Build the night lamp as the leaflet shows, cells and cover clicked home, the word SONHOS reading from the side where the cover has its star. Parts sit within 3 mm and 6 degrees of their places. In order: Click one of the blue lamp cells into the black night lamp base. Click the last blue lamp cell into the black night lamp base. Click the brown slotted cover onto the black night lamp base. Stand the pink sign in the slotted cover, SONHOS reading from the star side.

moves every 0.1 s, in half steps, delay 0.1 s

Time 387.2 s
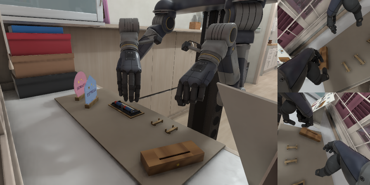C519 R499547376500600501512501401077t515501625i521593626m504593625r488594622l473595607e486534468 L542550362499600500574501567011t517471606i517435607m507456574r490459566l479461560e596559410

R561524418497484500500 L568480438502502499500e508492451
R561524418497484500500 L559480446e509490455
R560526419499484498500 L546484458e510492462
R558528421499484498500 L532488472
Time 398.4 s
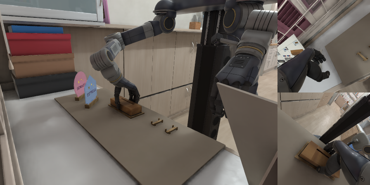C519 R484574422501600498573501568053t515510624i521578625m504578625r488578622l473577609e466510476 L553544351500600501576500565033t515478624i521430626m504429625r488429622l472428609e598557398

R500500503t500498500i500503500m500503500r500503500l500503500 L434480558500516500500t500496500i500504500m500505500r500504500l500504500
Rt500497500i500504500m500504500r500504500l500504500 L424480566498516501500l500502500
R501496502t500494500i500507500m500507500r500507500l500509500 L420484569500516500500t499500500m500499500
R501478502t500492500i500510500m500510500r500511500l500514499 L420486569500518500500t500493499i500504499m500501500
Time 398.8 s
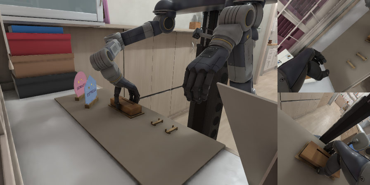C519 R484574422500600499574501568062t515506624i521583625m504583625r488583622l473583609e466510476 L536540365501600500583499555026t515475624i521434626m504433625r488433621l472431609e593555391

R500460506500502500500t500495500l500510499e488472505 L420488569501518502500t500498500i501500500
R491456521500512500500t500498500e478460527 L418490571501518502500t500495499i500502499
R483460538500524500500t500501500l499500500e475472554 L418490571500518500500t500502500i500498500e449476465
R471468562499538498500e475492588 L418492571498518501500e443476468
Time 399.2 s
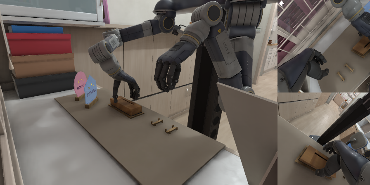C519 R482565426500600498580501561074t515501624i521591625m504591625r488591622l473593608e462504482 L518538380501600500590499543021t515471624i521436625m504434625r488433621l472431609e582551383

R463476580500548500500e482504614 L418492571500516503500t500502501m500499500e438476477
R458482589500554500500e493510623 L418492571501516502500
R459488591502554499500e504508624 L418492571501518502500
R459492591502554499500l500502499e515506622 L420494569501518502500
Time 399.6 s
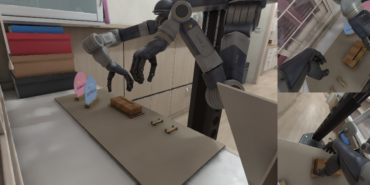C519 R473561445500600498597501526074t515502624i521591625m504591625r488591622l473591609e460505509 L500536395501600500595499531024t515473624i521434625m504433625r488433621l472431609e567544379

R457492590500554500500e527506617 L420496569501518502500
R457492590500554500500e535504607 L420496569500518503500
R457494590502554499500e542502601 L421496568500518503500
R459494591502554499500e549502593 L420498567500518500500
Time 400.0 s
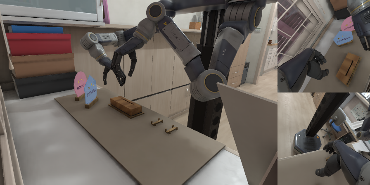C519 R463560465499600499599500484074t515502624i521591625m504591625r488591622l473590609e467506534 L481535410500600500598500518024t515473625i521434625m504433625r488433621l472431609e553537381

R458494589500554500500e552504582 L420498567500518500500
R458494589500554500500e554498575 L420498567501516502500
R460492588502552499500 L420498567501516504500
R462492581503548500500 L419498565500518503500
